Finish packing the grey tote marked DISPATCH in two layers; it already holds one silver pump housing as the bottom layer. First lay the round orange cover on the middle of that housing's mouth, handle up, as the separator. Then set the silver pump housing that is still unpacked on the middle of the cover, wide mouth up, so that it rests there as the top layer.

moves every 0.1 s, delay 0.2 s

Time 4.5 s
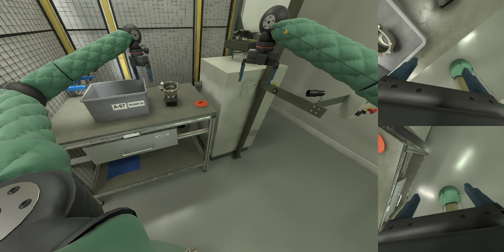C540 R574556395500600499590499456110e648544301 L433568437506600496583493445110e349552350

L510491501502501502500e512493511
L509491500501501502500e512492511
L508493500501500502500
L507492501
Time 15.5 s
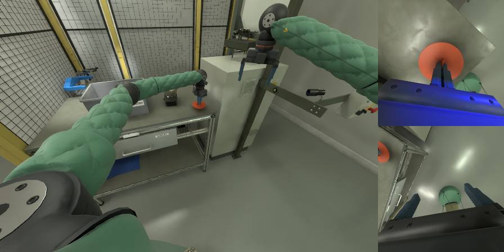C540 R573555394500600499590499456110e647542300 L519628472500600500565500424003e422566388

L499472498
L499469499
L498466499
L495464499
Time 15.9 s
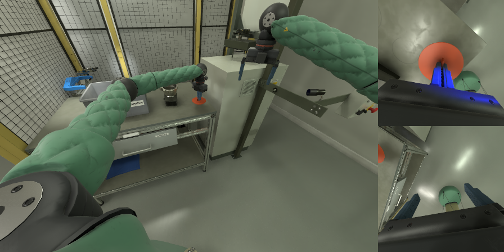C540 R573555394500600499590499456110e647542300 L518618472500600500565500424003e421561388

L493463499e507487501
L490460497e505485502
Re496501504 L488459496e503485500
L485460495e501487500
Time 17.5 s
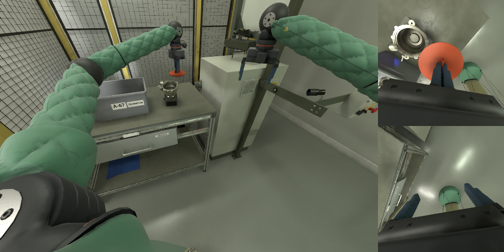C540 R573555395500600499590499456110e647541300 L477565468500600500565500424003e391540379

L451494497e480502489
L452496499e483501491
L451496500e484502491
L451498500e485504491
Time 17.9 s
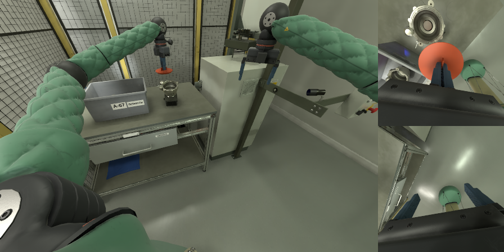C540 R574555395500600499590499456110e648541300 L455562467500600500565500424003e378541372

L450500499e484505489
L450500499
L451500498
L451502499
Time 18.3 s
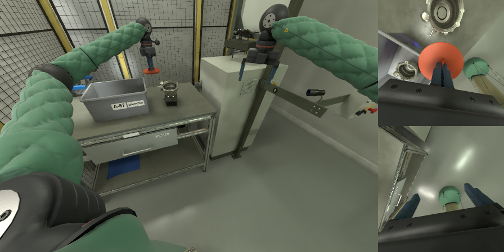C540 R574555395500600499590499456110e648542300 L434562468500600500565500424003e368542365

L452503500
L454505500
L455507499
L457509499e492502493
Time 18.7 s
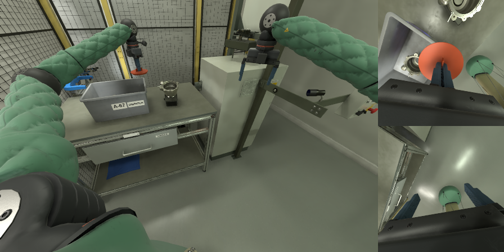C540 R574555395500600499590499456110e648542300 L414564468500600500565500424003e360544359

L458510499
L461510499
L463512499
L466514499
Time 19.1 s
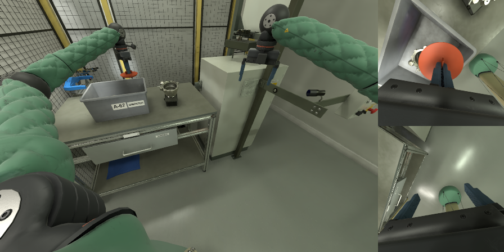C540 R574555395500600499590499456110e648542300 L396569469500600500565500424003e353546353

L467517498
L471518498
L476518498
L480519498
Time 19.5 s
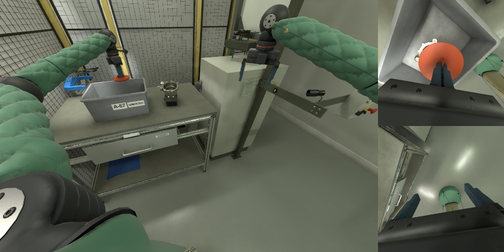C540 R574556395500600499590499456110e648542300 L381576469500600500565500424003e349548349

L485519499
L488518500
L492517500
L495515499
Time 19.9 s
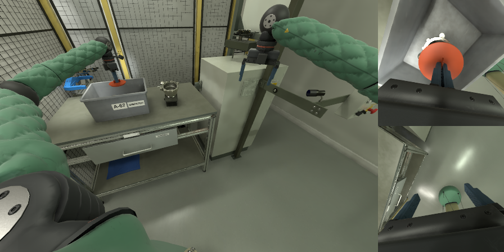C540 R574555395500600499590499456110e649542300 L372584469500600500565500424003e346551346

L497514498
L499511498
L500508498
L500505498
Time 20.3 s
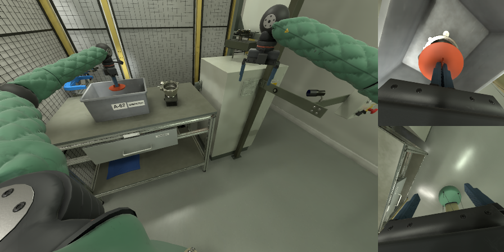C540 R574556395500600499590499456110e649542300 L369592470500600500565500424003e345552345

L500503498
L501500498
hold
hold
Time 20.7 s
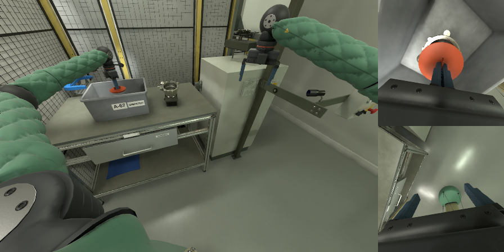C540 R574556395500600499590499456110e649542300 L369595469500600500565500424003e345553344

hold
L501501498
L501505498
L501510499
Re494503506 L500513499e508501509
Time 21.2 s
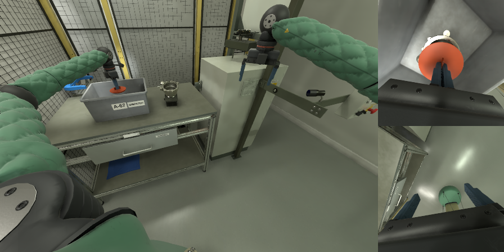C540 R574556395500600499590499456110e649542300 L369596469500600500565500424003e344553344

L500516499
L500516499
L501517498
L501516498
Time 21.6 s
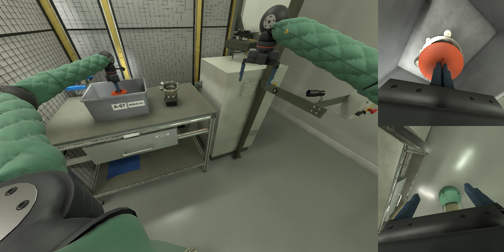C540 R574556395500600499590499456110e649543300 L369602470500600500565500424003e344554344

L501512498
L501506499
L501502498
L501499498
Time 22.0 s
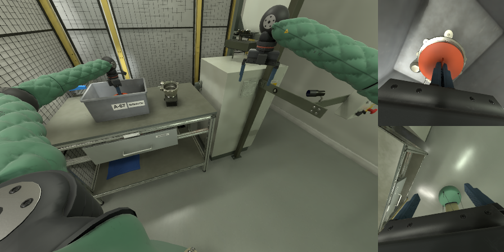C540 R574556395500600499590499456110e649543300 L369610470500600500565500424003e344555344

hold
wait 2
L501498497
L501499496
L501500497
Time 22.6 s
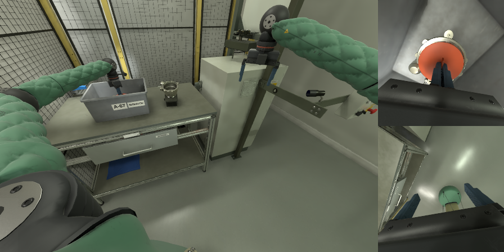C540 R574556395500600499590499456110e649543300 L369611470500600500565500424003e344556344

L500500498
L500500498
L500500498
L500500499
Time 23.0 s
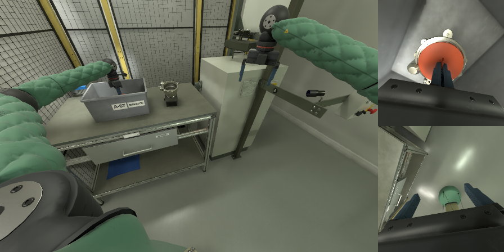C540 R574556395500600499590499456110e649543300 L370611469500600500565500424003e344556343

L500500499
L500500498
L500500498
L501500498
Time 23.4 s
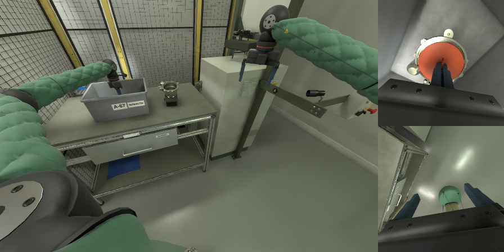C540 R574556395500600499590499456110e649543300 L369613469500600500565500424003e344556343

L501500498
L501501499
L500498499
hold
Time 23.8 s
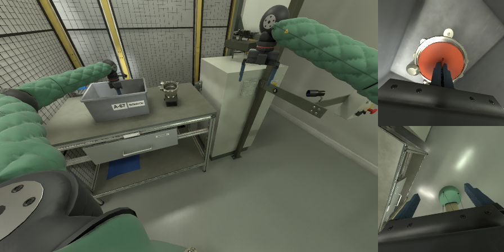C540 R574556395500600499590499456110e649543300 L369613469500600500565500424003e344556343

hold
L501498498
hold
hold
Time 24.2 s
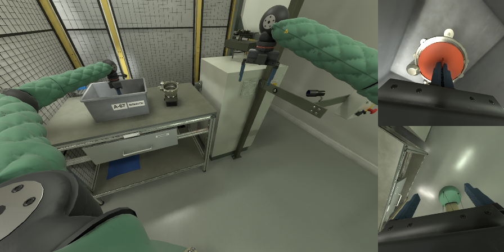C540 R574556395500600499590499456110e648543300 L369613469500600500565500424003e344556344

L501498499
hold
L502498500
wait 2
L501498498
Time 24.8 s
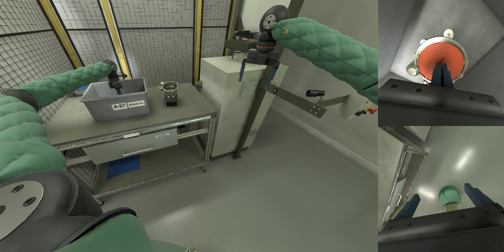C540 R574556395500600499590499456110e649543300 L369613469500600500565500424003e344556344

hold
L501499498
hold
hold
L501499499
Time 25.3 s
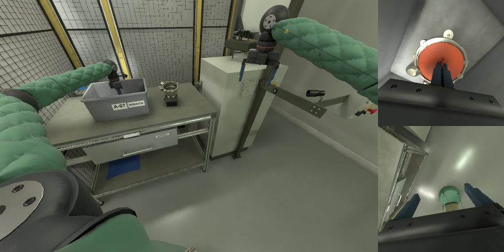C540 R574556395500600499590499456110e649543300 L370614469500600500565500424003e344556344

hold
L500500499
hold
L500501498
hold
L501501499
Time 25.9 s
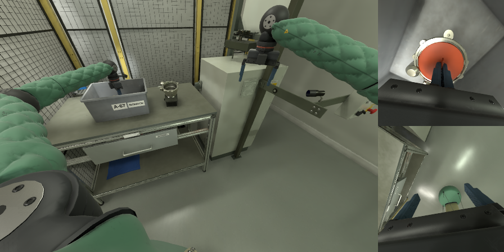C540 R574556395500600499590499456110e649543300 L369614469500600500565500424003e344556344

L501501499
hold
L501502499
hold
L501498498500500500500
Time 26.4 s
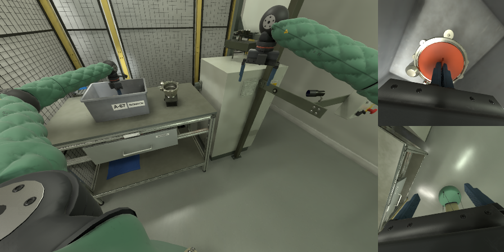C540 R574556395500600499590499456110e648543301 L369614470500600500565499424003e344557344

hold
L501498499501500501500
hold
hold
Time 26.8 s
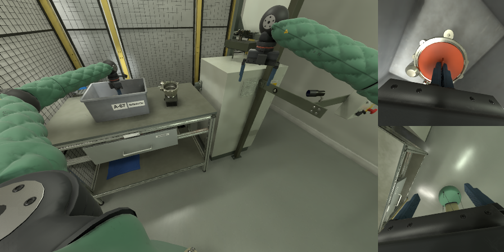C540 R574556395500600499590499456110e648543300 L370614469501600499565499424003e345557344

hold
L501499499501500500527
hold
hold
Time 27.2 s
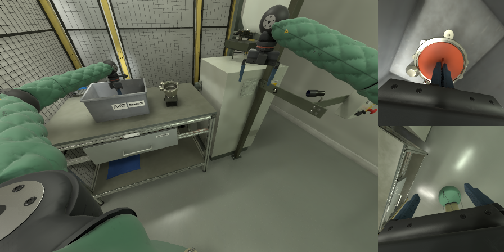C540 R574556395500600499590499456110e649543300 L370614469500600500565500424003e344557344

L500497498
hold
hold
hold
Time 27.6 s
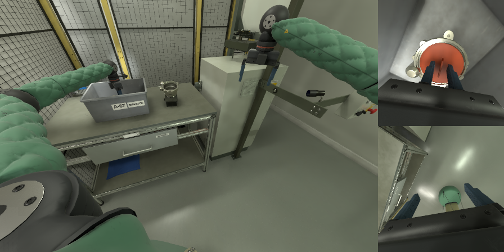C540 R574556395500600499590499456110e649543300 L370614469500600500565500424030e344557344

L501498498500500500485
L500500499
L500501499500500500470
hold
hold
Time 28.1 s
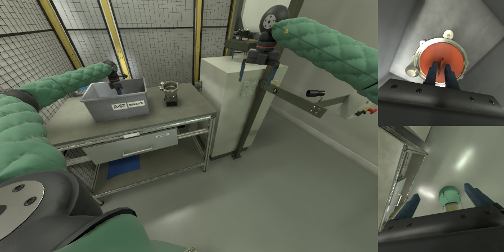C540 R574556395500600499590499456110e649543300 L370614469500600500565500424015e344557344

L500501499
hold
hold
L500500499
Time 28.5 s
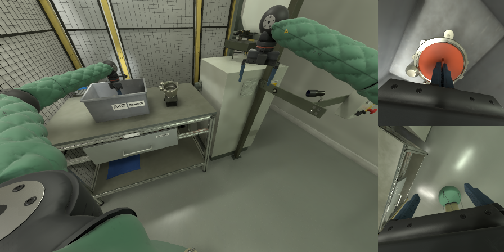C540 R574556395500600499590499456110e648543301 L369614470501600500565499424003e344557344

L500498499
hold
L499498499
hold
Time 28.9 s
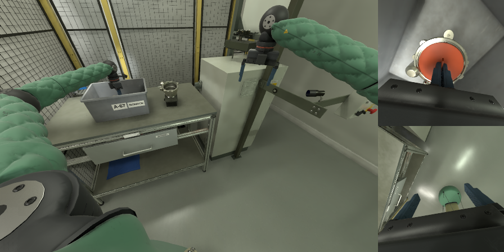C540 R574556395500600499590499456110e648543301 L369614470501600499565499424003e344557344

L500499498
L500500498
hold
L500501498
L500502499
L500498498500500500500
hold
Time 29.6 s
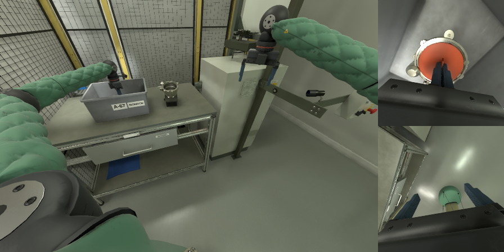C540 R574556395500600499590499456110e648543300 L369614470501600500565499424003e344557344

L500498499501500501500
L500498499501500501500
hold
hold
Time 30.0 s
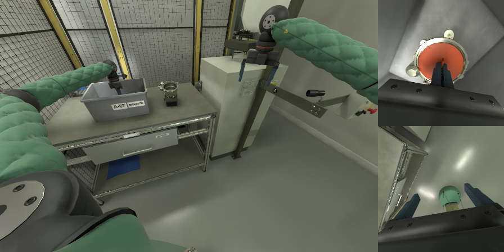C540 R574556395500600499590499456110e648543300 L369614469501600499565499424003e344557344

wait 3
L501499499
L501500499
hold
L501501499
L500501500
hold
L500502500
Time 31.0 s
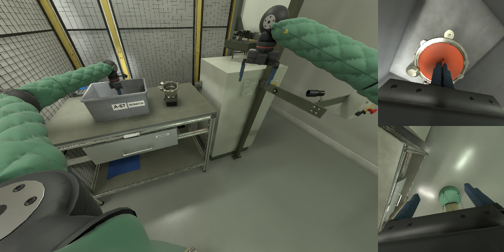C540 R574556395500600499590499456110e648543301 L369614470500600499565499424003e345557345

L500503500
L500503499
L500504499
hold
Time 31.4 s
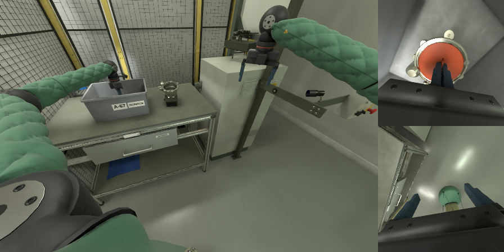C540 R574556395500600499590499456110e648543301 L369614470500600499565499424003e345557345

L500504499
hold
hold
L500503499502500501527
L500502499502500501537
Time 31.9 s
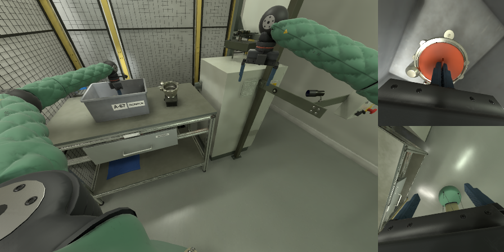C540 R574556395500600499590499456110e648543301 L369614470501600498565498424003e345557346

L500501499
L500500499502500501540
L501494498
L503491496
L503487497
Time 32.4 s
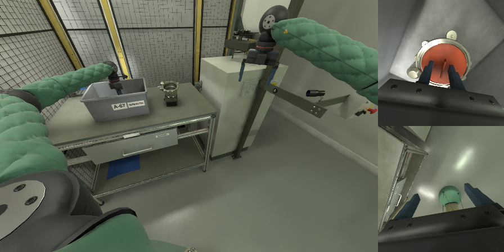C540 R574556395500600499590499456110e648543300 L369615470500600499565500424044e345557344

L501484499
L500482500
L500482499
L500488498
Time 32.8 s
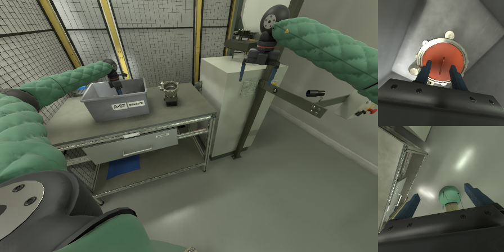C540 R574556395500600500590500456110e649543300 L369611470500600500565501424044e344556344

hold
hold
hold
L501495498
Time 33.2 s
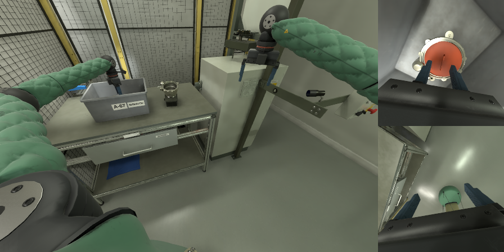C540 R574556395500600499590499456110e649543300 L369607470500600500565500424044e344556344

L501492498
L501488498
L502484498
L503479499
L505476500
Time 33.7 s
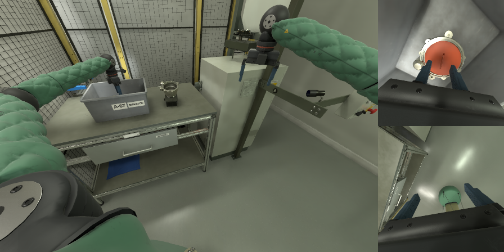C540 R574556395500600499590499456110e649543300 L369605469500600500565500424044e344555344

L509474500
L513472500
L518470501500499500500
L522470503500497500500e518493518
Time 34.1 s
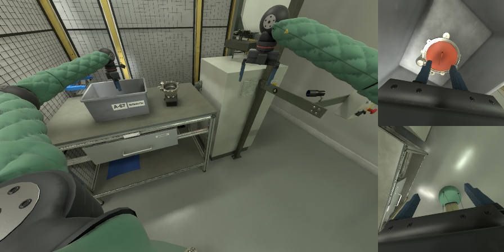C540 R574556395500600499590499456110e649543300 L371596470500600500565500424044e345554345

L529470504501496499500e519492519
L534471504501495499500
L538472503502493499500
L542473502502492499500
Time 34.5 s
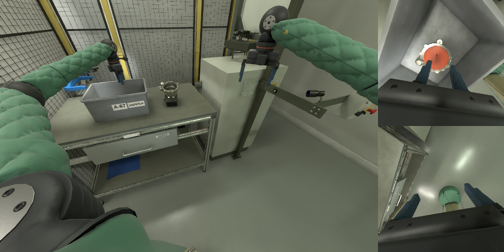C540 R574556395500600499590499456110e649543300 L380585472500600501567500426044e349551349

L545476502502491499500
L549480504502491499500
L551484505503490499500
L551488505503489499497e528495524
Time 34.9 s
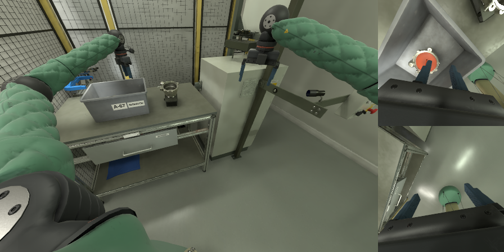C540 R574556395500600499590499456110e648543300 L397574473501600503575501434044e354549355

L552491506503488499500e529496523
L551492508503487499500e531497523
L551497508503487499500e532500523
L551500508503487498500e532501522
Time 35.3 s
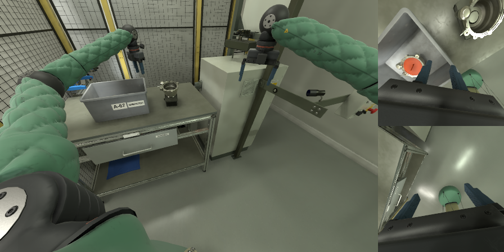C540 R574556395500600499590499456110e648543300 L418569476501600507585503447042e363547361

L550502508503487498500
L549502508503487499500
L548504508504487499500
L545506508504488498500
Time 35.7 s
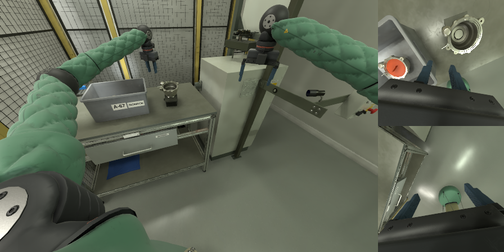C540 R574556395500600499590499456110e648543300 L438570480502599512593503464041e372546369

L541509507503488498500
L540512507503488499500e534503518
L536514507503489499500
L534516507503490499500
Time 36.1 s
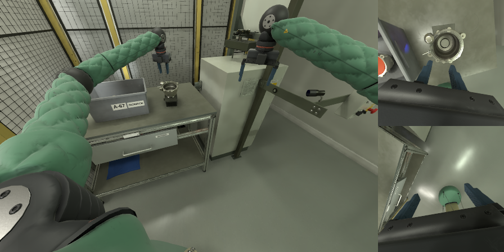C540 R574556395500600499590499456110e648543300 L457573484501599516598502482041e383548375

L528519507502491499500
L523520508502492499500
L515519507502494499500
L510519504502495499500
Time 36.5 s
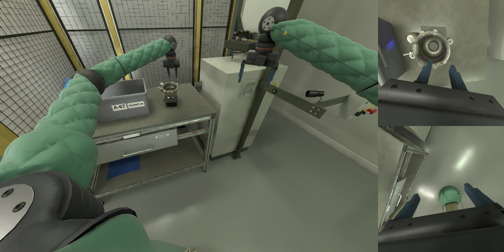C540 R574557395500600499590499456110e648543300 L471582488499598519600502497041e392551380

L506516503502496500500
L503512502501498500500
L502508502
L502505501
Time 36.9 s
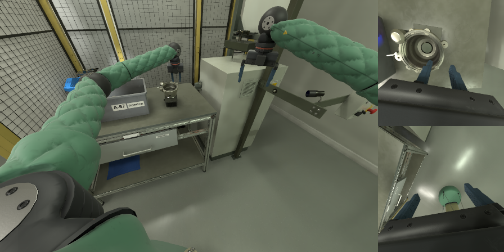C540 R573557394500600499590499456110e648543300 L475591491498598522600501505041e396554381

L501501500
hold
hold
hold
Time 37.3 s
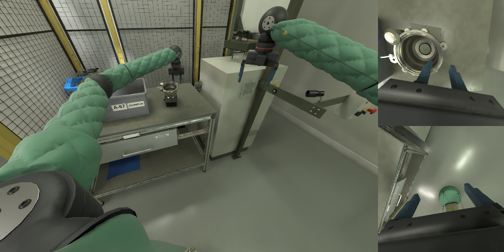C540 R573557394500600499590499456110e648543300 L476594492498598522600501505041e397556381

L501500499500499500497
L501504500500499500496
L501509500
L499513500
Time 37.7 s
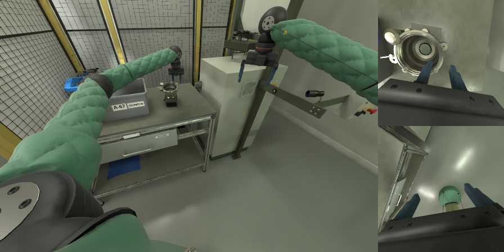C540 R573557394500600499590499456110e648543300 L476594492498598522600500506041e397556382

L499516501
L499517502
L500516502
L500513501501501500496
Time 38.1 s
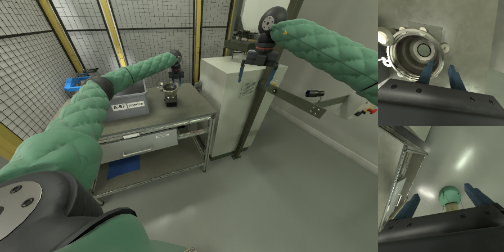C540 R573557394500600499590499456110e648543300 L476601493498598521600501506037e397558382

L500510501
L500507501
hold
hold
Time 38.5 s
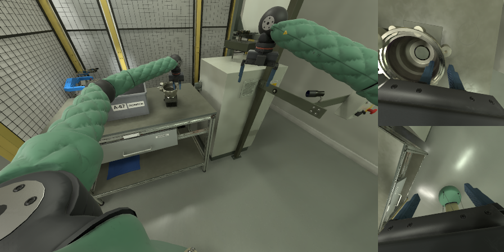C540 R573557394500600499590499456110e648543300 L475607494498598522600500505033e397561381

hold
L501498498
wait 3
L500497498500500500466
hold
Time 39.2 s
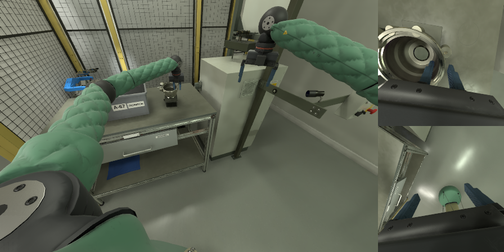C540 R573557394500600499590499456110e648543300 L475608495498598522600500505033e398562382

hold
L501498499
hold
hold
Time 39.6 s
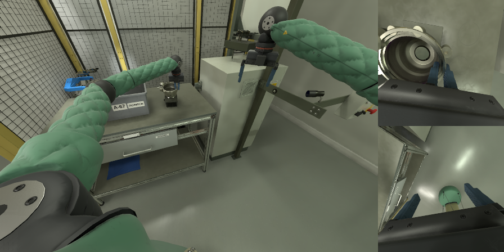C540 R573557394500600499590499456110e648543300 L475608495497597522600501505013e398562382

hold
hold
L501496498
L501493498
L501490497
